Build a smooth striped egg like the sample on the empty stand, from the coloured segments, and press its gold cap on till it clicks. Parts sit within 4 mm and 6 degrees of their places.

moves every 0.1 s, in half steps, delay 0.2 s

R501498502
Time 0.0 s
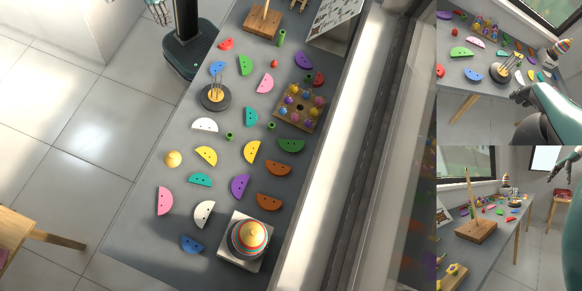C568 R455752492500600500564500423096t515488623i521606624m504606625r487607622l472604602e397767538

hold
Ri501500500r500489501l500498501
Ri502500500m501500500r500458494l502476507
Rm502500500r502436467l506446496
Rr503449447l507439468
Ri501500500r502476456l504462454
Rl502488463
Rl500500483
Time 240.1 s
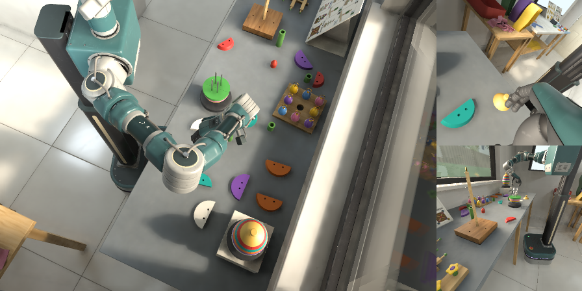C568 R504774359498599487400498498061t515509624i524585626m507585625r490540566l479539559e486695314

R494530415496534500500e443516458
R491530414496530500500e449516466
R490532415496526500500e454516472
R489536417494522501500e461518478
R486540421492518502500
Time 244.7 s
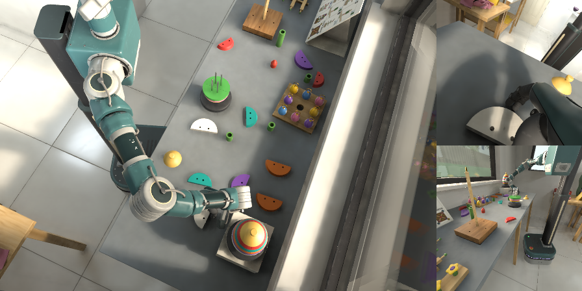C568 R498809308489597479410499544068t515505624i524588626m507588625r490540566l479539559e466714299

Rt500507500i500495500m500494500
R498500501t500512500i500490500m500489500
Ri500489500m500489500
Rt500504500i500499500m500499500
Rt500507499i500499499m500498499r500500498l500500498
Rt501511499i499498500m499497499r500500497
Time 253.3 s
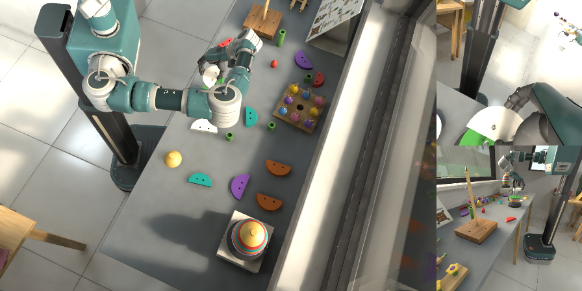C568 R505772433488597482408496540050t515516625i524580625m507580625r490543556l479542551e512705362

hold
R498498501
R498498501501500497500
R498498501
R498498501500500500500
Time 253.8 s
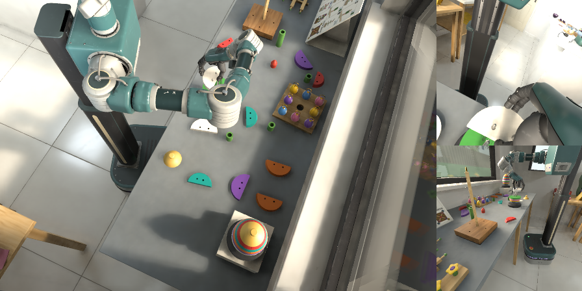C568 R505773433486597481408495540050t515516625i524580625m507581625r490543556l479542551e512706363

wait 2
Rt500506499i499497500m500496499
Rt500501500i500499500m500499500
Rt500499500i500501500m500501500
Rt500498500i500502500m500502500
Rt500498500i500502500m500502500
Rt500497500i500503500m500502500
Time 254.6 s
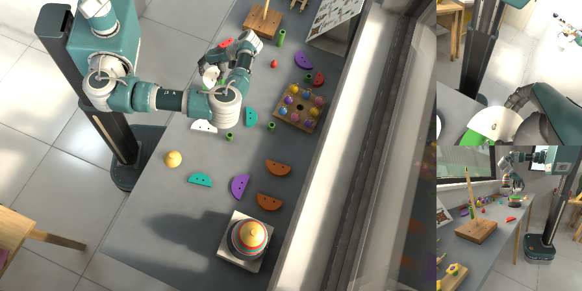C568 R505773433487597482409495540052t515515625i524582626m507582625r490543556l479542551e512705362

Rt500494500i500504500m500503500r500498502l500499502
Ri500502500r500499504l500499503
Rl500499503
Rr500499506l500499505
hold
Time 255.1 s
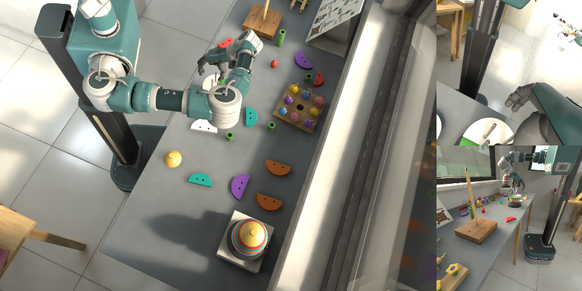C568 R505773433487597482408495540061t515509625i524586626m507585625r490541558l479541553e512705362

Rr500499505l500499504
hold
hold
hold
hold
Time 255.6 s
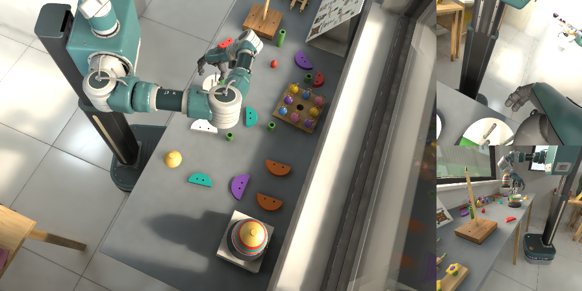C568 R505773433487597482408495540063t515508625i524586626m507586625r490540566l478539559e512705362

hold
R498502501l500500501
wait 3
R496486502
R496472502
R497456499500502500500
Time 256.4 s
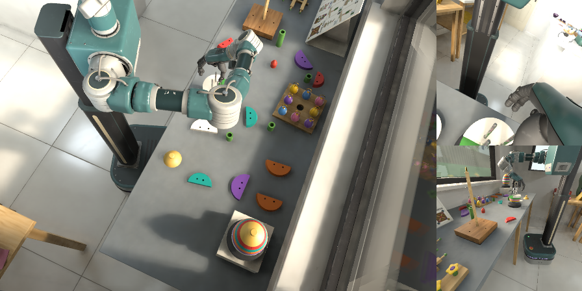C568 R505773433487597482408495540063t515508625i524586626m507586625r490540566l478539560e512706362

R496450495500508500500
R493466479501518497500e490474458
R488488464503528497500e483482433
R486500456503534497500e476492419
R485504456503536497500e472494418
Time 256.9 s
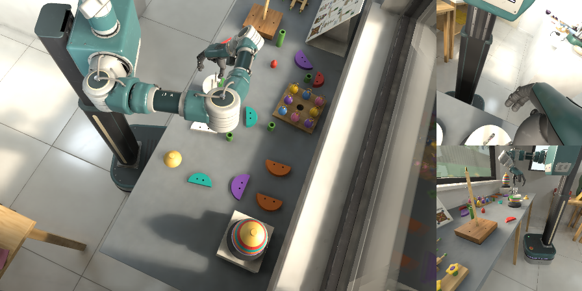C568 R504763430487598483413496549063t515508625i524586626m507586625r490540566l478539560e511700356

R485504458503536497500e467496418
R487504457503536497500e462496423
R487506457501534497500
R485504458500534496500
R486502460502534495500
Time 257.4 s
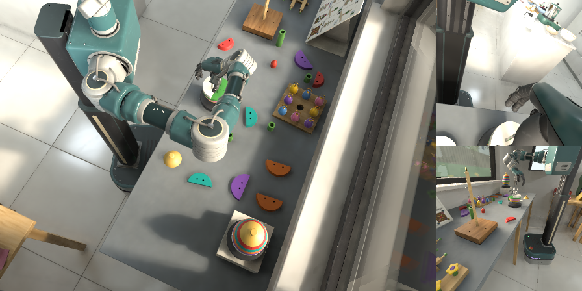C568 R501764418485599491434497575063t515508625i524586626m507586625r490540566l478539560e502698334

R485504458502534495500
R486508460500534496500e446492439
R488512464500534496500e447492447
R491522471499534494500
R495532476499534494500
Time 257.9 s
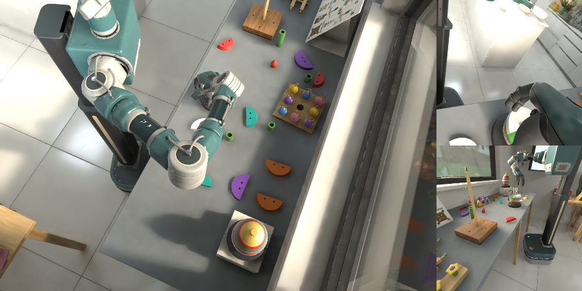C568 R498766406488599497461498592063t515508625i524586626m507586625r490540566l478539560e489696316

R500542480499534494500
R502550486498534492500
R502556490498534490500
R504558494498534490500e488522488
R504564494496532491500e487546486
